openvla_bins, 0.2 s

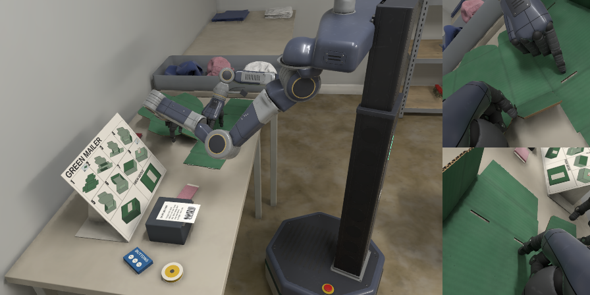R -27 -72 1541, -2 80 59, -50 51 -70, 67, tips 15 -10 124, 14 100 125, 6 45 63, -10 43 57, -22 42 51. L -178 -52 1442, 1 80 60, -29 57 -77, 34, tips 15 -13 124, 14 -80 125, 6 -44 74, -10 -40 66, -21 -39 60. Base. Camera 812, -8 -83 -56

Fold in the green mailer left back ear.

128 128 128 128 128 128 137 128 125 128 128 131 128 128 129 128 128 128 128 128 128 128 138 123 121 147 116 143 89 128 128 128 129 127 129 128 128 128 128 128 128 128 128 128 128 128 128
